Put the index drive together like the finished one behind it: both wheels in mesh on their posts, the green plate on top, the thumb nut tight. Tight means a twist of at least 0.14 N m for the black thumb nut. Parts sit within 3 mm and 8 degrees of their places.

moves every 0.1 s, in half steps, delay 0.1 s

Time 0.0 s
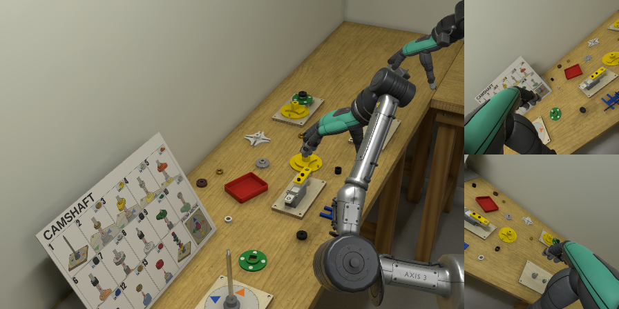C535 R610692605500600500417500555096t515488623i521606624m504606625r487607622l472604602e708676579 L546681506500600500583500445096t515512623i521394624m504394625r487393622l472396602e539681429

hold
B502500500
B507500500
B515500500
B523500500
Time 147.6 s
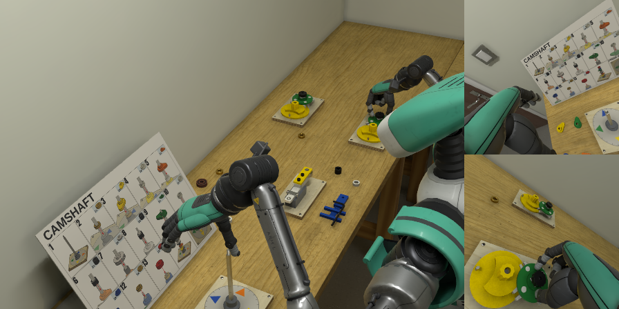C535 R605749657500600501430499571012t499528625i529565626m506544570r490540563l479540557e673746590 L478688451500600500595500468096t515512623i521394624m504394625r487393622l472396602e532699391

Rt503510500i499491499
Rt508511499i494490497
Rt510507500
hold
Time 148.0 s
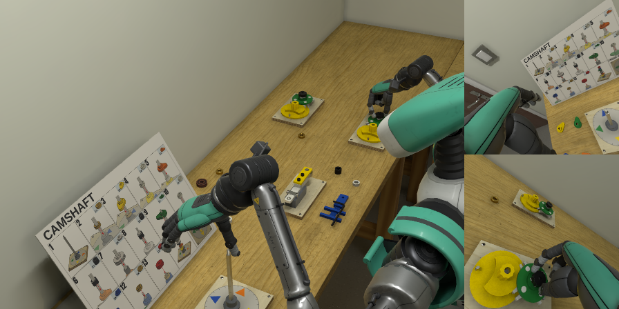C535 R605750657500600501430499571002t500535625i529559625m506544570r490540563l479540557e673746590 L478688450500600500595500468096t515512623i521394624m504394625r487393622l472396602e532699391

Rt509505499i495494498
Rt510505499i495495498
Rt511505499i494495498
Rt512505499i493495498
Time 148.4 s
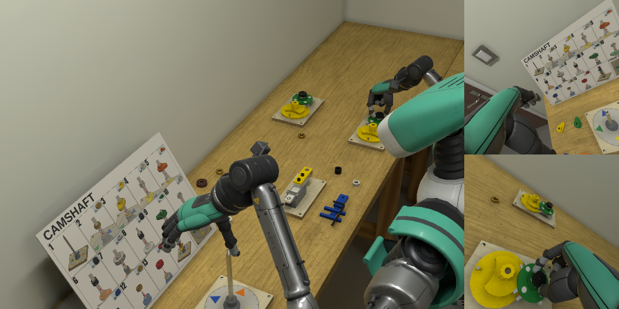C535 R605750657500600501430499571003t501534624i526560625m506544570r490540563l479540557e673746590 L478688450500600500595500469096t515512623i521394624m504394625r487393622l472396602e532699391

Rt514505499i493495498
Rt515506499i493494498
Rt515506499
Rt513507499
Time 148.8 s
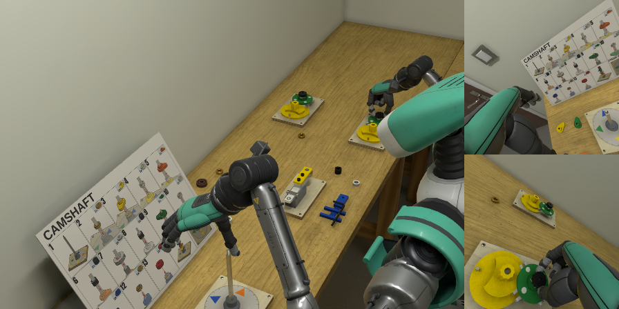C535 R605750658499600501430499571007t504532624i517564625m506544570r490540563l479540557e673746590 L478688451500600500595500468096t515512623i521394624m504394625r487393622l472396602e532699391

Rt511502499i499496498
Rt510495501i499503500
Rt510492501i499506500
Ri499505500
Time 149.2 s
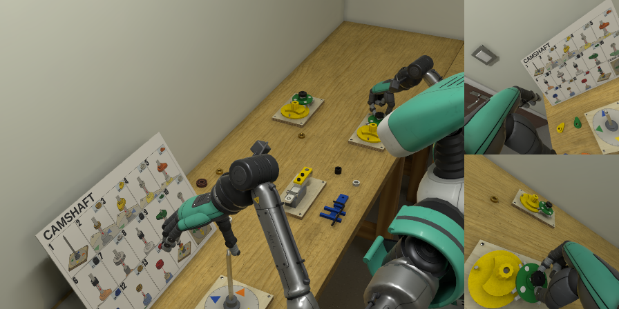C535 R605749657499600501430499571014t512526624i516567625m506544570r490540563l479540557e673746590 L478688451500600500595500468096t515512623i521394624m504394625r487393622l472396602e532699391

hold
hold
hold
hold
Rm500500502r500500501l500500501
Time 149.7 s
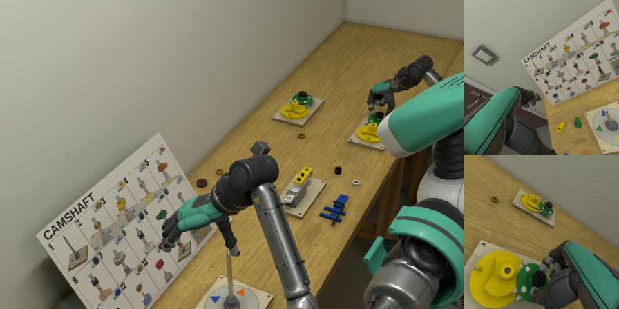C535 R605749657500600501430499571018t515524624i515570625m506544571r490540563l479540557e673746590 L478688450500600500595500469096t515512623i521394624m504394625r487393622l472396602e532699391

Rm500499504r500500502l500499503
Rt500499500i500501500r500500502
Rt500497500i500502500m500500502r500500502
R500500500
hold
R500502500
hold
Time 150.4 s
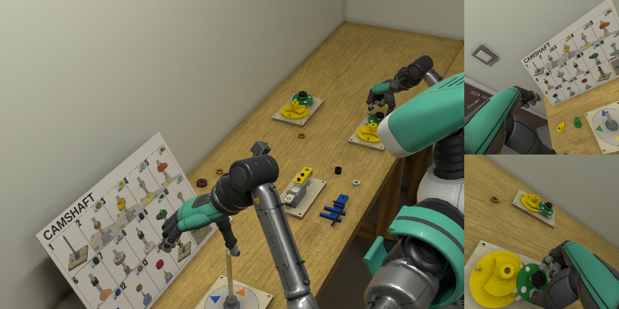C535 R605749657500600501430499571022t515521624i515572625m506543574r490540566l479539560e673746590 L478688450500600500595500468096t515512623i521394624m504394625r487393622l472396602e532699391

hold
R500502500
hold
hold
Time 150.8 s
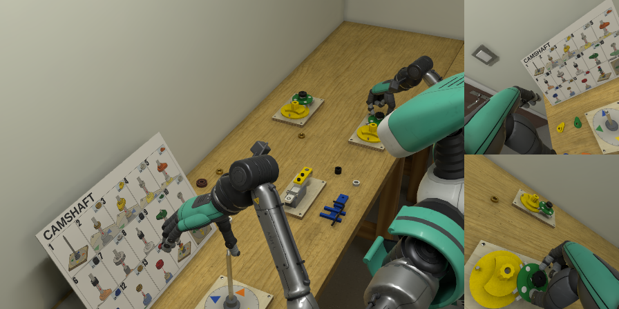C535 R605750657500600501430499571022t515521624i515572625m506543574r490540566l479539560e673746590 L478688450500600500595500468096t515512623i521394624m504394625r487393622l472396602e532699391

hold
R502500499
hold
R500502500
hold
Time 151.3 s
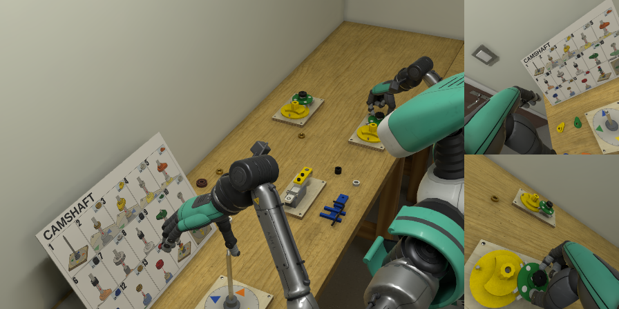C535 R605750657500600501430499571022t515521624i515572625m506543574r490540566l479539560e673746590 L478688450500600500595500468096t515512623i521394624m504394625r487393622l472396602e532699391

R500502500
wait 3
R500498500
R500496500
R500494500
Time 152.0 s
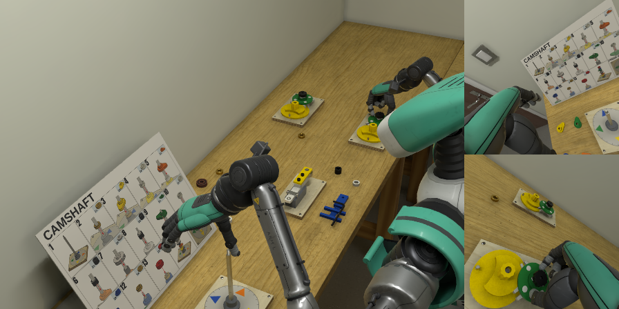C535 R605750657500600501430499571022t515521624i515572625m506543574r490540566l479539560e673746590 L478688450500600500595500468096t515512623i521394624m504394625r487393622l472396602e532699391

hold
R500494500
hold
R500496500
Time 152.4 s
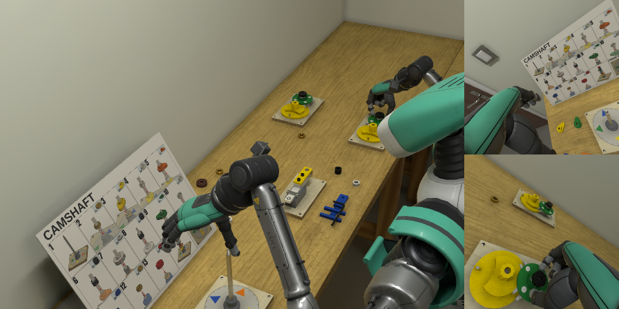C535 R605749657500600501430499571022t515521624i515572625m506543574r490540566l479539560e673746590 L478688450500600500595500468096t515512623i521394624m504394625r487393622l472396602e532699391

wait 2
Rt501505500i500496500
hold
Ri500496500
Rt500504500i500495500
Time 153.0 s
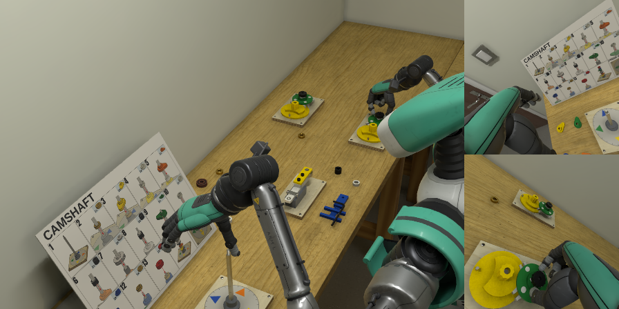C535 R605749657500600501430499571016t515525624i515569625m506543574r490540566l479539560e673746590 L478688450500600500595500468096t515512623i521394624m504394625r487393622l472396602e532699391

Rt500504500
Rt500499500i500495500
Rt500501500i500499500
Rt500506499i500494499m500500499r500500499l500500499
Rt501511498i502490497m500500497r500500497l501500497
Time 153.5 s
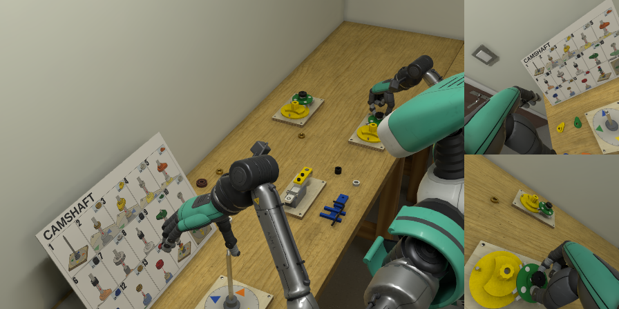C535 R605749657500600501430499571013t515526624i515566626m506543574r490540566l478539559e673746590 L478688450500600500595500468096t515512623i521394624m504394625r487393622l472396602e532699391

Rt501513496i502487496
Rm500500497r500500497
Rt501514496i501487496m500500497r500500497l501500498
Rm500500497l500500498
Rm500500497r500500497l500500498
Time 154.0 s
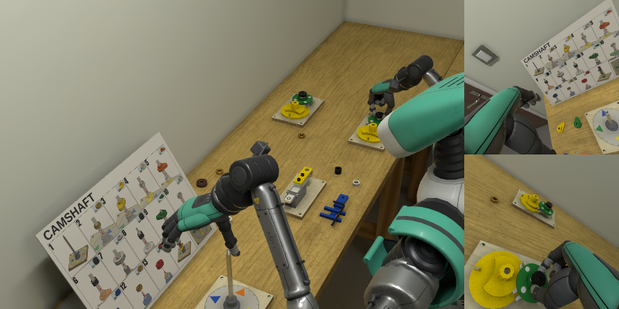C535 R605749657500600501430499571011t515528624i515564625m507544569r490540562l479539556e673746590 L478688450500600500595500469096t515512623i521394624m504394625r487393622l472396602e532699391

Rm500500497r500501497l500500498
hold
Rm500500497r500501497l500501498
hold
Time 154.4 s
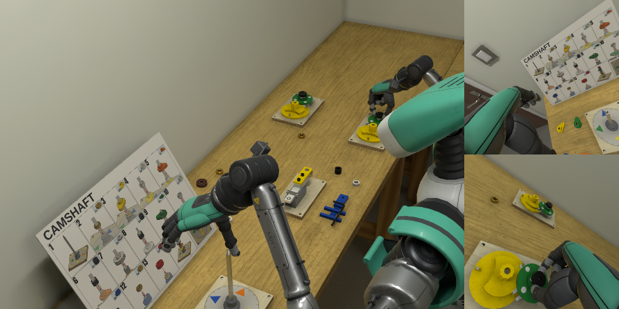C535 R605749657500600501430499571011t515528624i515564625m507544566r490541558l479540553e673746590 L478688450500600500595500468096t515512623i521394624m504394625r487393622l472396602e532699391

hold
Rm500501498r500501499l500501499
hold
hold
Rr499501499l500501499
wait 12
R502498499500506500500
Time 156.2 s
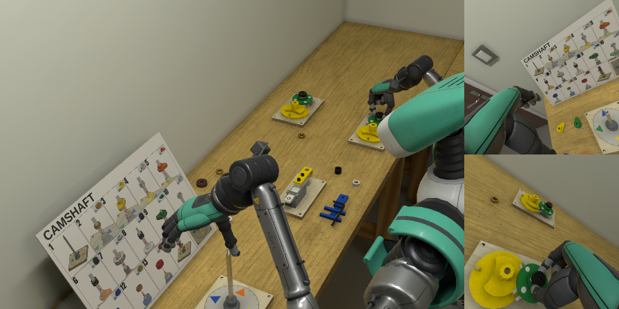C535 R605749657500600501430499571012t515528624i515564625m507545563r489542556l478542551e673746590 L478688450500600500595500468096t515512623i521394624m504394625r487393622l472396602e532699391

R502498499500520500500
R500500500500530500500
R500500500500534500500
R502498499500534500500
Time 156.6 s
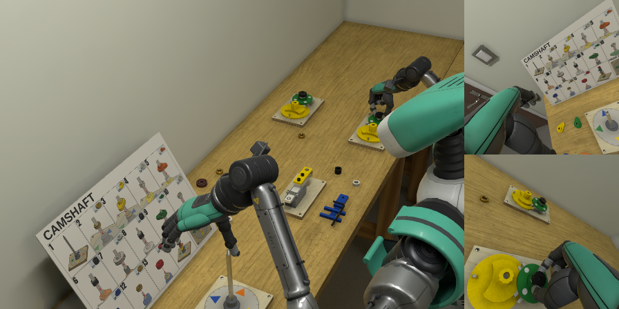C535 R605749657499600501443499582012t513528624i515565625m507545563r489542556l478542551e673746590 L478688450500600500595500469096t515512623i521394624m504394625r487393622l472396602e532699391

R502498499500534500500
R500500500500532500500t505513497r500501500
R500498500500532500500
R502498499500534500500
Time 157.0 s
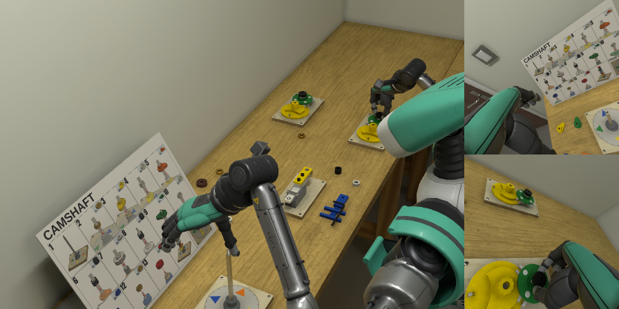C535 R605749657499600501463499593011t511528624i515564625m507545563r490543556l478542551e672746591 L478688450500600500595500469096t515512623i521394624m504394625r487393622l472396602e532699391

R500498500500530500500t508514497
R499498498500522500500
R499498498500514500500t510514497i501488497
R500498500500512500500
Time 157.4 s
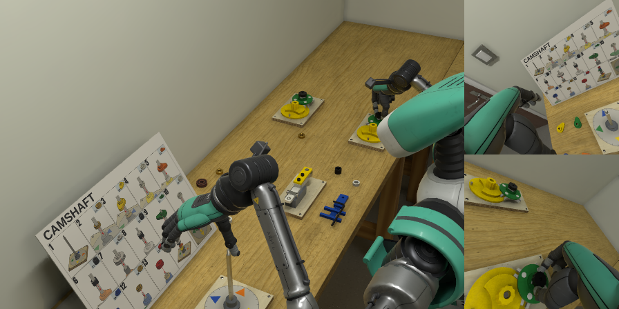C535 R605749657499600501479499598011t509528624i516564625m507545563r490543556l478542551e671745592 L478688451500600500595500468096t515512623i521394624m504394625r487393622l472396602e532699391

R502498499500498500500t512514497
hold
hold
hold
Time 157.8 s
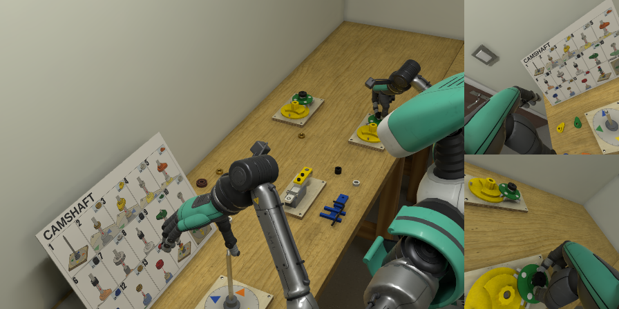C535 R605749657499600501477499597011t510528624i516564625m507545563r490543556l478542551e671745592 L478688451500600500595500468096t515512623i521394624m504394625r487393622l472396602e532699391

hold
R500498500500500500500t508509498i500492498
Rt502502500i500498500
Rt500499500i500501500
Rt500499500i500501500
Rt500498500i500502500
Rt501498500i500502500
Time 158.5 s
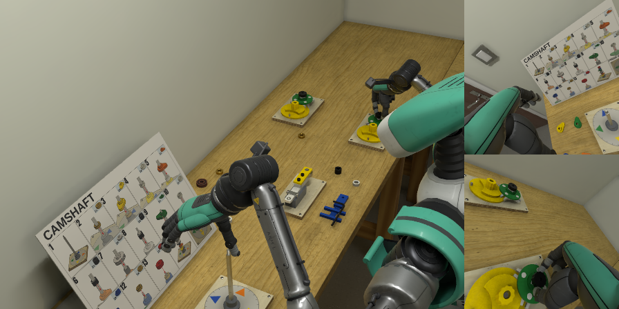C535 R605749657499600501477499597015t509526624i516567626m507545563r490543556l478542551e671745592 L478688450500600500595500468096t515512623i521394624m504394625r487393622l472396602e532699391

Rt502496500i500505500m500499503r500499502l500499501
Rt504497500m500499506r500500504l501497503
Rr500499504l500499504
Rt503500500m500500506r501497504l500499503
Rm499500506r500497504l501499505
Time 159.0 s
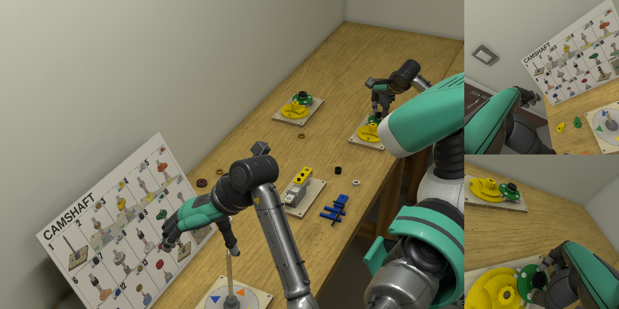C535 R605749657499600501477499597020t513522624i516571626m507544568r490542560l478540554e671745592 L478688450500600500595500468096t515512623i521394624m504394625r487393622l472396602e532699391

Rr500499505
Rl501500504
Rm500500501r500500502l500500502
Rr500500501
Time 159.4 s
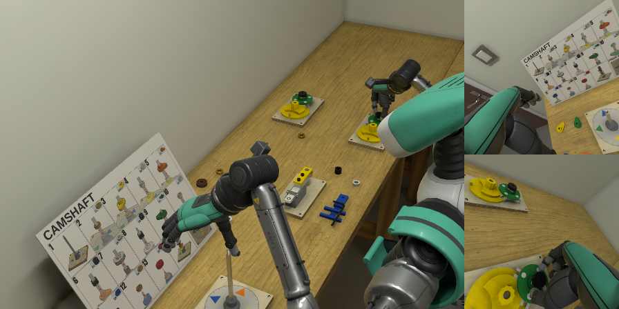C535 R605749657499600501477499597020t514523624i516572626m506543574r490540566l479539559e671745592 L478688450500600500595500468096t515512623i521394624m504394625r487393622l472396602e532699391

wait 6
R502500499500498500500
hold
R502500499500498500500
R500500500500498500500
hold
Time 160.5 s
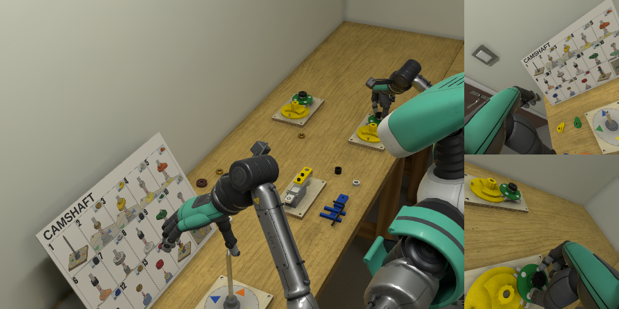C535 R605749657499600501476499597020t514523624i516572626m506543574r490540566l479539559e671745592 L478688450500600500595500468096t515512623i521394624m504394625r487393622l472396602e532699391

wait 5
Rt501503500i500495499
Rt501504500i500494499
Ri499495500
Rt500503500i499497500
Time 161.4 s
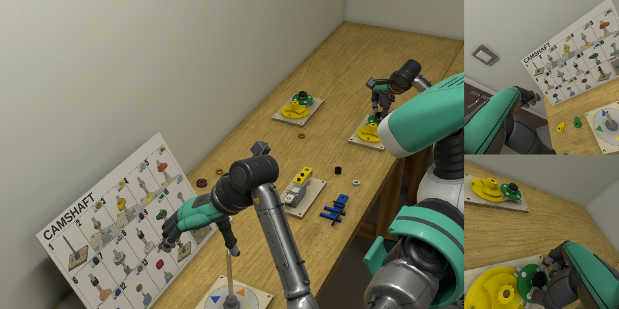C535 R605749657499600501475499597014t515526624i516567625m506543574r490540566l479539559e671745592 L478688450500600500595500468096t515512623i521394624m504394625r487393622l472396602e532699391

Rt500503500i500496500
Rt500499500i500498500
Rt501504499i501494499m500500499r500500499l500500499
R502500499t501509498i501490497m500500497r500500497l501500497
Rt501511498i502489497
Rt501511498i502488497m500500497r500500497l501501497
Rt501511497i502487496m500500497r500500497l501500497
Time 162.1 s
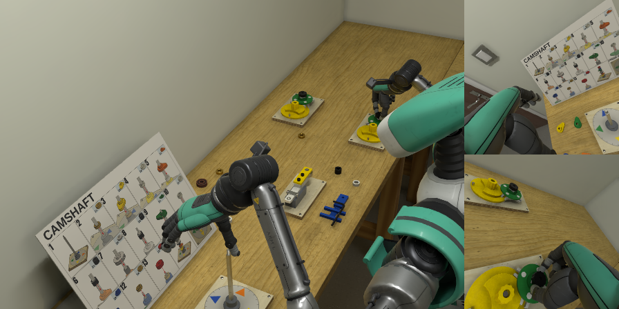C535 R605749657499600501475499597011t515528624i516565625m506543571r490540563l479539557e672745592 L478688451500600500595500469096t515512623i521394624m504394625r487393622l472396602e532699391

Rm500500497l500500498
Rt500511497m500500497r500500497l500500498
Rm500500497r500501497l500500498
hold
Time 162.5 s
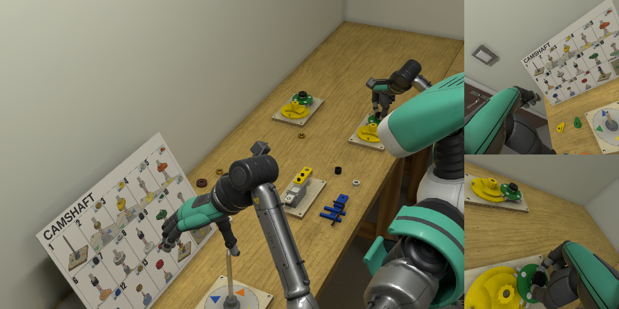C535 R605749657499600501475499597011t516528624i516565625m506543567r490540559l479539554e672745591 L478688451500600500595500469096t515512623i521394624m504394625r487393622l472396602e532699391

Rm500500497r500501498l500501498
R500498500
hold
Rm500501499r500501499l500501499
hold
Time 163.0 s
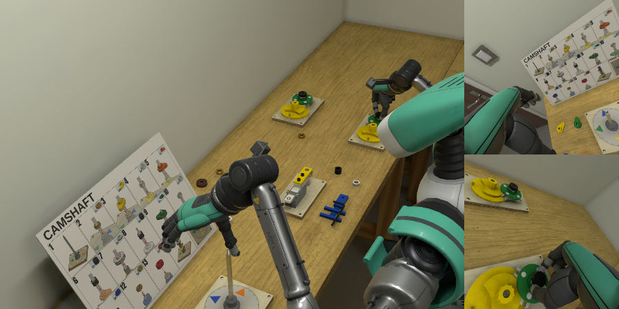C535 R605749657499600501475499597012t515528624i516565625m506545563r490542556l478542551e671745592 L478688450500600500595500468096t515512623i521394624m504394625r487393622l472396602e532699391

hold
Rm500501499r499501499l500501500
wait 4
R502498499500502500500
R502498499500510500500
R500498500500518500500
R500498500500522500500
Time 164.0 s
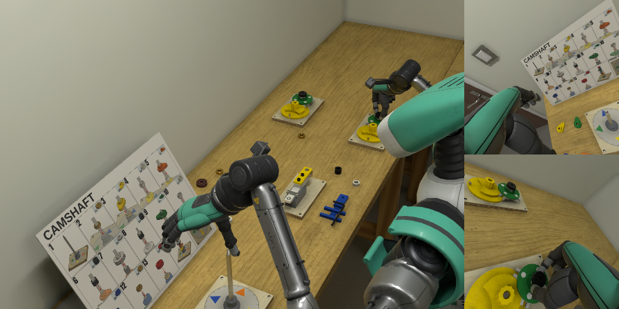C535 R605749657499600501481499598012t515528624i516565625m506545562r490543556l478542551e671745592 L478688450500600500595500469096t515512623i521394624m504394625r487393622l472396602e532699391

R502498499500524500500
R502500499500524500500
R500500500500524500500t503512497r500501500
R500498500500522500500t504510498i501489497
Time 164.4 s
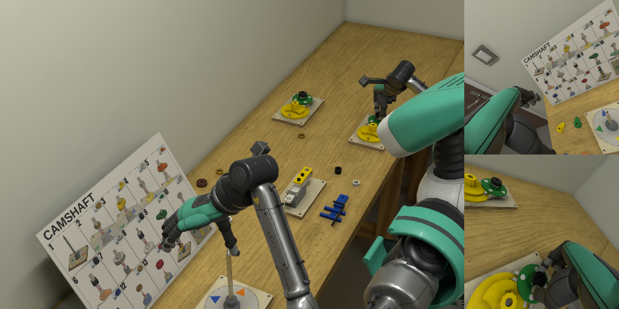C535 R605749657499600501498499600012t513528624i516564625m506545562r490543556l478542551e670744594 L478688451500600500595500468096t515512623i521394624m504394625r487393622l472396602e532699391

R500498500500522500500t505512497i501488496
R500498500500522500500t506512497i501488497
R502498499500524500500
R502498499500524500500t507512497
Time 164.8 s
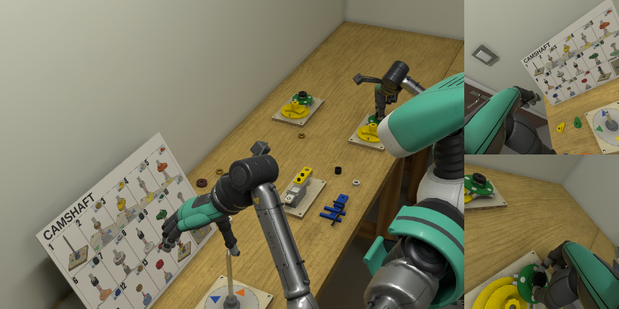C535 R605749658499600501513499599012t511528624i517564625m506545562r490543556l478542551e668742596 L478688451500600500595500468096t515512623i521394624m504394625r487393622l472396602e532699391

R500498500500522500500
R500500500500516500500t509512497
R502500499500496500500
hold
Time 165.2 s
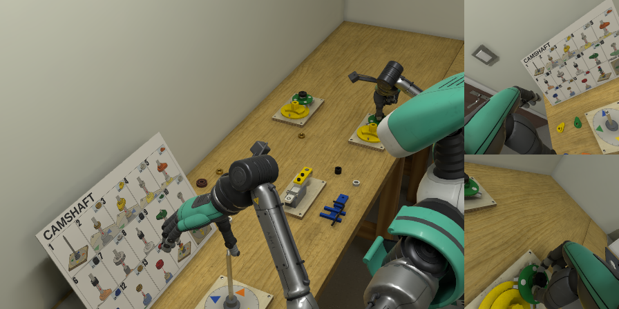C535 R604749658499600502521499598012t514528624i517563625m506545562r490543556l478542551e667742597 L478688450500600500595500469096t515512623i521394624m504394625r487393622l472396602e532699391

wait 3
Rt504508498i500493498
Rt501502500i500498500
Rt500499500i500501500
Rt500499500i500501500
Rt500498500i500502500
Rt500498500i500502500
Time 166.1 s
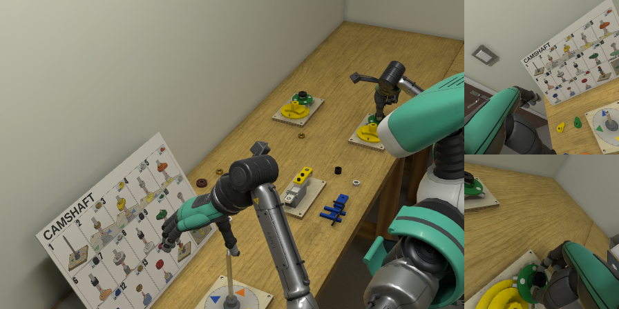C535 R605749658499600501519499598015t515525624i517566626m506545562r490543556l478542551e667742597 L478688451500600500595500468096t515512623i521394624m504394625r487393622l472396602e532699391

Rt500496500i500503500
Rt500498500
Ri499503500m500499505r500498503l501498502
Rm500498507r500499503l500499503
R500498500m500499508r500498506l501498505
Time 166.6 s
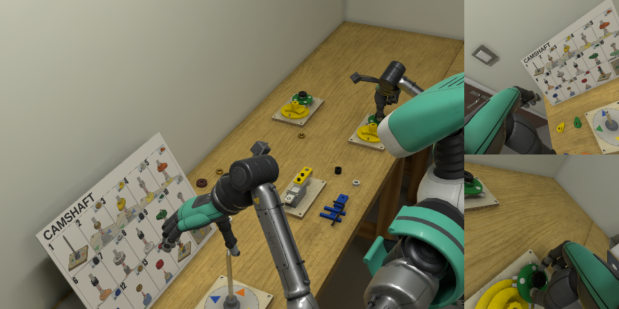C535 R605749658499600501519499598019t514523624i516570626m506544565r490542558l478541552e667742597 L478688450500600500595500468096t515512623i521394624m504394625r487393622l472396602e532699391

Rm500500506r500499504
Rm500500505r500500502l500500502
Rm500500502r500500502l500500502
Rm500500502r500500502
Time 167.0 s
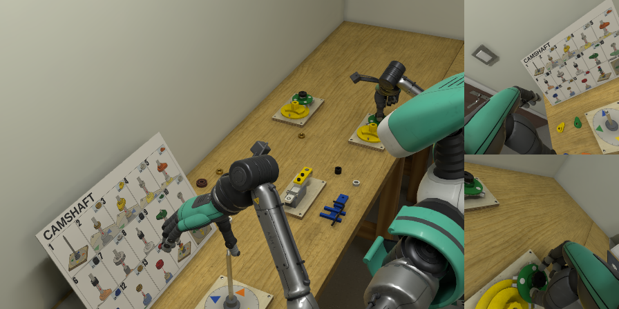C535 R605749658499600501519499598019t514523624i516571626m506543573r490541562l478540556e667742597 L478688450500600500595500468096t515512623i521394624m504394625r487393622l472396602e532699391

hold
Rr500500502l500500502
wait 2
Rt500503500i499495499r500499501
Rt500504500i499494499
Rt500504500
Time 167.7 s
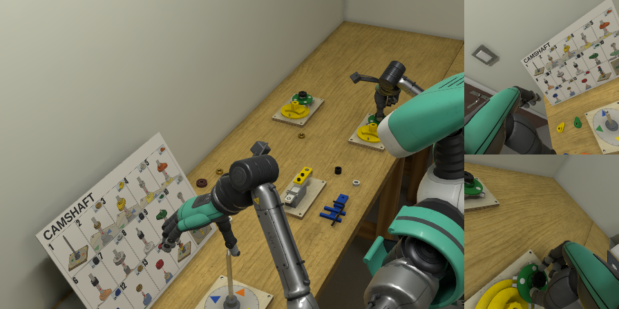C535 R605749658499600501519499598017t515524624i515568625m506543574r490540566l478540559e667742597 L478688450500600500595500468096t515512623i521394624m504394625r487393622l472396602e532699391

Rt500504500i500496500
Rt500501500i500499500
Rt502517495i503483495m500500498r500500498l501500499
Rt504531488i506470487m500500497r500500497l501500497
Rt505538482i507463481m500500497r500500497
Rm500500497r500500497
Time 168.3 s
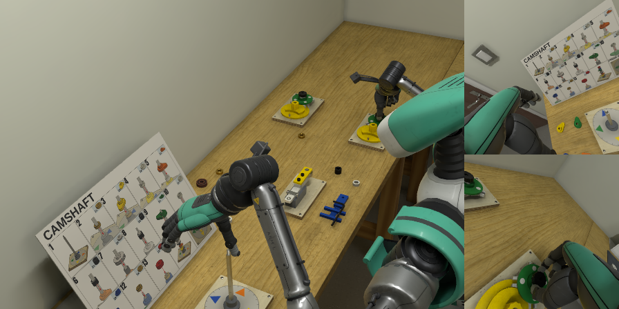C535 R605749658499600501519499598010t515528624i515564625m506543572r490540564l479540557e667742597 L478688450500600500595500469096t515512623i521394624m504394625r487393622l472396602e532699391

Rt505538482i508463481m500500497r500500497l500500498
Rm500500497l500500498
Rm500500497r500500497l500501498
hold
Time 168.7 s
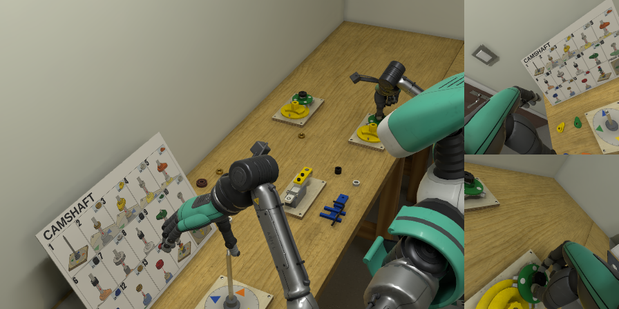C535 R605749657499600501519499598009t515529624i515564625m507544568r490540560l479540554e667742597 L478688450500600500595500469096t515512623i521394624m504394625r487393622l472396602e532699391

Rm500500497r500501497l500501498
hold
Rm500500497r500501498l500501498
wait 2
R502500499500502500500m500501499r500501499l500500499
